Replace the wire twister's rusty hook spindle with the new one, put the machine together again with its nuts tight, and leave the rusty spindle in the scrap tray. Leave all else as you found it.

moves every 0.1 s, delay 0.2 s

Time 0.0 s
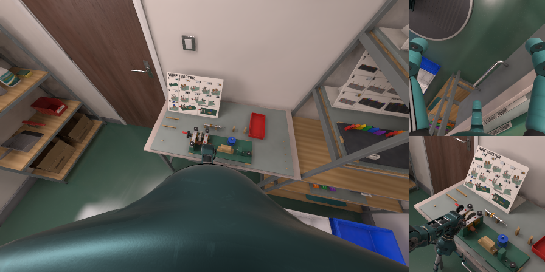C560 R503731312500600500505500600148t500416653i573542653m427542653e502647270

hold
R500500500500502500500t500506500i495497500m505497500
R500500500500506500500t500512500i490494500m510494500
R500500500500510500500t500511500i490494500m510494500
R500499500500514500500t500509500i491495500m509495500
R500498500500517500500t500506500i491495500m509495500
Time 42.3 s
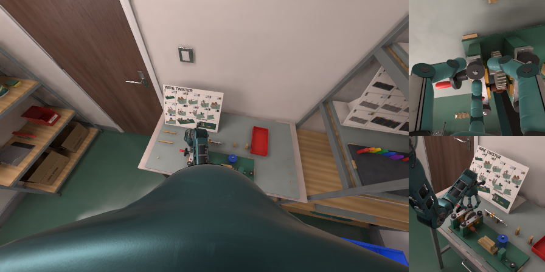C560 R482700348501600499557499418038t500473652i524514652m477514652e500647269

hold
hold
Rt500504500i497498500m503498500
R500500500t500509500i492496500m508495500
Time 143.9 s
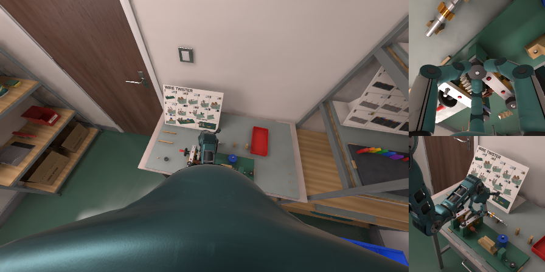C560 R501700345500600500516500401023t500482651i518510651m483510652e502649262

R500499500500456500500t500524486i470483479m532482477
R500499499500454500500t500525485i469482477m533481475
R500499500500454500500i468482477
R501499500500454500500
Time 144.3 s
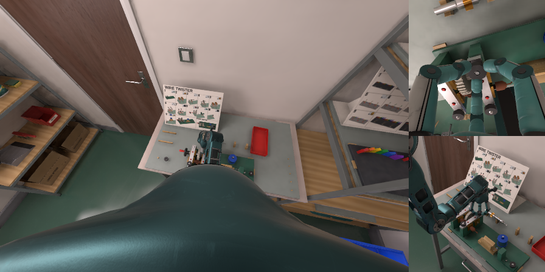C560 R501700345501600500563499422022t500482651i518510651m483510652e503648265

R501499500500454500500
R501499500499454500500
R501499500499454500500
R501499500500457500500t500519490i475486484m527485483
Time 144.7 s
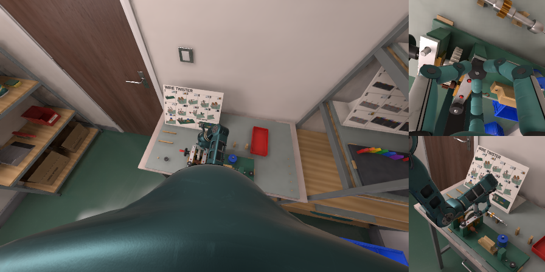C560 R501700345501600500598499481022t500482651i517510651m483510652e506645275

R501499500500473500500t500507497i491495496m510494496
Rt500499500i501500500m500500501
Rt500499500m499500500
Rt500499499i501501499m499501499
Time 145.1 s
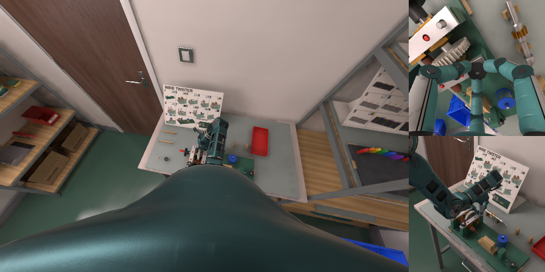C560 R501699345500600500595500530023t500481651i518510651m482510652e507642285

Rt500499499i501501499m499501499
Rt500497499i502501499m497501499
Rt500497500i502501500
Rt500498500i501500500
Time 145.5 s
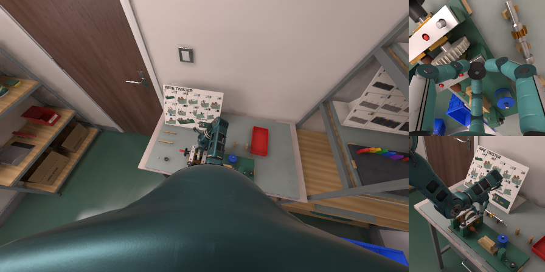C560 R501699345500600500595500530028t500479651i520511651m480511652e507642285

Rt500498501i501501501m498501501
R500500500500503500500t500498501i502501501
R500500500500522500500t500498501i502501501
R500500500500543500500t500498501
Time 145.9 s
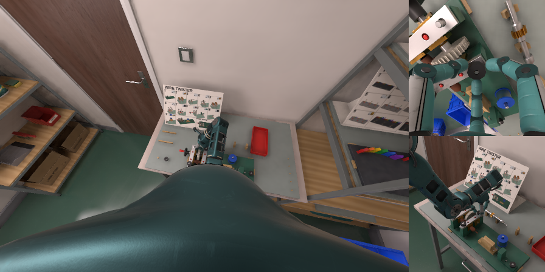C560 R501699345500600500596500529033t500476651i522512651m478513652e507642285

R499500499500553500500
R499500499500555500500
R500500499501554500500
R500500500501554499500
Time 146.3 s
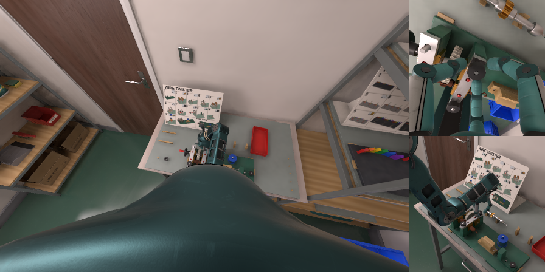C560 R501699345501600499594499467036t500474652i523513652m477513653e506645277

R499500500501554499500
R499500500501551500500
R499500500501537500500
R499500500501520499500
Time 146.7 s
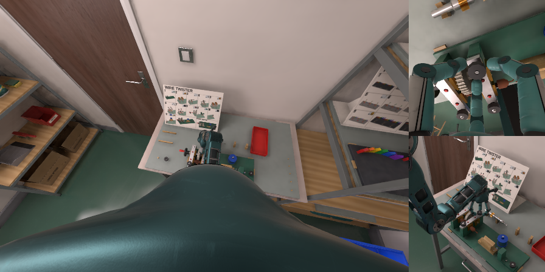C560 R501699345500600499542499409036t500473652i523513652m477513653e503648265

R500500500500508499500
R500500500500502500500
hold
R500500500t500503500i499499501m503499500
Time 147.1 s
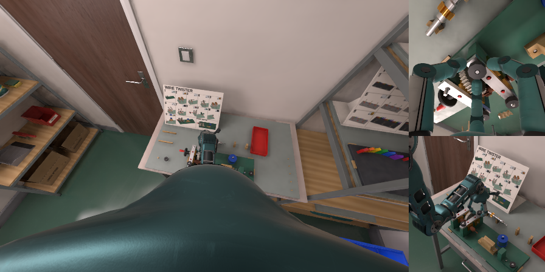C560 R501699345500600500515500401036t500473652i523513652m477513653e502649262

Rt500505500i497498501m504497500
Rt500505500m505497500
Rt500505500i495497500m505497500
Rt500503499i495497498m505497498
Rt500512494i483490491m516491491
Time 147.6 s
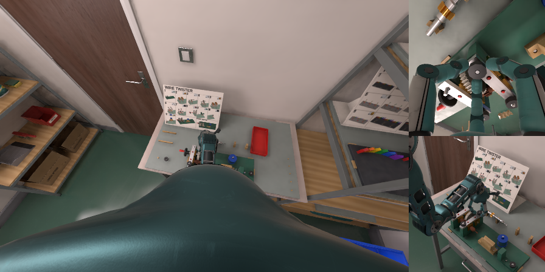C560 R501699345500600500516500401029t500478652i521512653m480511653e502649262

R500500500500497500500t500518491i477487486m523487486
R500500500500481500500t500516492i479488488m521488488
R500500500500464500500t500516492i479488487m521488487
R500500501500456500500t500517491i479488487
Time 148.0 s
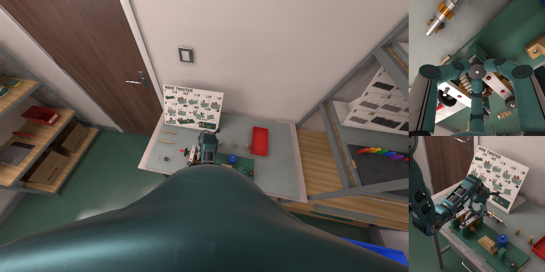C560 R501699345500600500517500402023t500481652i518510652m483510652e502649262

R500500501500454500500t500519490i476486485m524486485
R500500501500454500500t500522488i472484481m527484481
R500500501500454501500t500525485i469482477m531482477
R500500501499454501500
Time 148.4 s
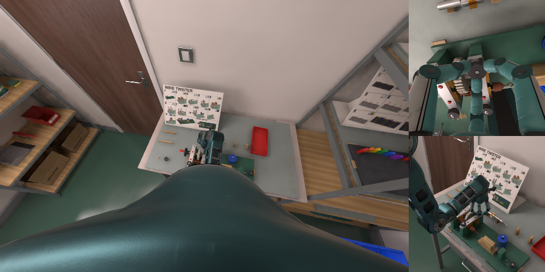C560 R501700345501600500570499428022t500481651i518510652m483510652e504648268

R500500501499454500500
R500500501500454500500t500525485
R500500501500457500500t500526485i469482477m532481476
R499500501499473500500t500526484i468481476m532481475
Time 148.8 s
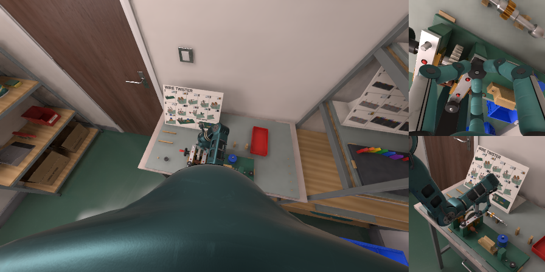C560 R501700345500600500599500489022t500481651i517510651m484509651e507644278

R499499501499490500500m532481475
Ri468481476
R499500501
Rt500520489i475485484m525485483
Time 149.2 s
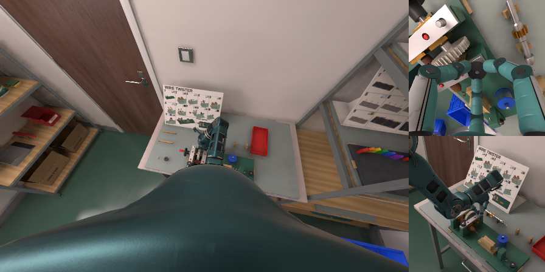C560 R501699345499600500595501530021t500481651i517510651m484509651e507642285

Rt500507497i491495496m509494496
Rt500499500i501500500m500500501
Rt500499500m499500500
Rt500499500i501501500m499501500
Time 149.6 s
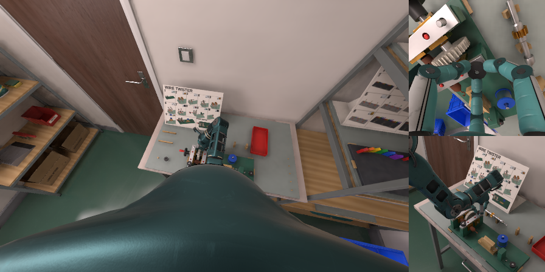C560 R501699345499600500595501530023t500480651i518510652m483510652e507641286

Rt500498500i501501500m499501499
Rt500497500i503501500m498501499
hold
hold
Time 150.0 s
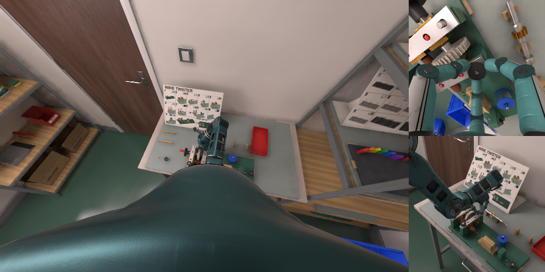C560 R501699345500600500595501530029t500478652i520511652m480512652e507641286

hold
R501500500500504499500
R501500500500523499500
R500500500500543500500t500499500m499501500
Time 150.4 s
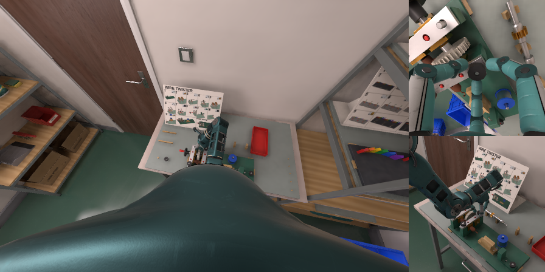C560 R501699345500600500596500529032t500476652i522512652m479512652e507641286

R499500499500552500500i501500500
R500499499501554500500t500498500
R500500499501554500500t500498501m499501501
R499500500501554500500i501501501
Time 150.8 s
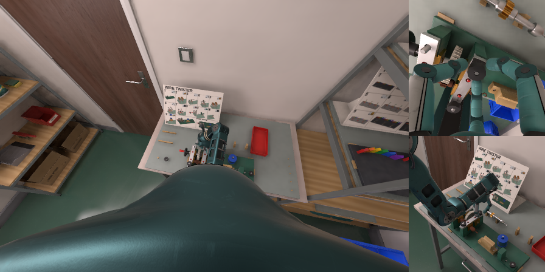C560 R501699345501600499595499467034t500475652i522513652m478513652e506645277

R499500500501554499500
R500500500501552499500
R500500500501537500500
R499500500501520500500
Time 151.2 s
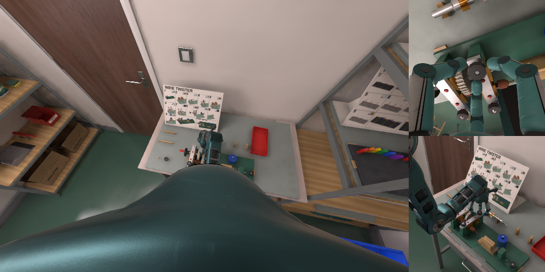C560 R501699345500600499542499409037t500473653i523513653m477513652e503648265

R500500500500508499500
hold
hold
Rt500503500i497498500m502499500
